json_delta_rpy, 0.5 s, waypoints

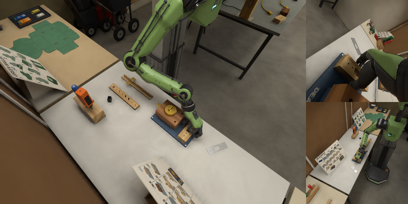R 342 -354 38, 1 -32 -95, 100 1 0, 57, tips 15 10 125, 23 82 126, 6 82 125, -10 41 64. Base. Camera 414 -723 806, -36 40 -84, 74 68 1

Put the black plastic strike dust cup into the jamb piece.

{"arm": {"position": {"x": 0.4, "y": 1.1, "z": 15.9}, "rotation": {"roll": 0.0, "pitch": 0.0, "yaw": -1.8}, "grip": 0.58, "thumb": {"thumb_x": 0.4, "thumb_y": 0.4, "thumb_z": 0.0}, "index": {"index_x": 0.0, "index_y": 0.7, "index_z": 0.0}, "middle": {"middle_x": 0.0, "middle_y": 0.3, "middle_z": 0.0}, "ring": {"ring_x": 0.0, "ring_y": -0.8, "ring_z": 2.0}}}
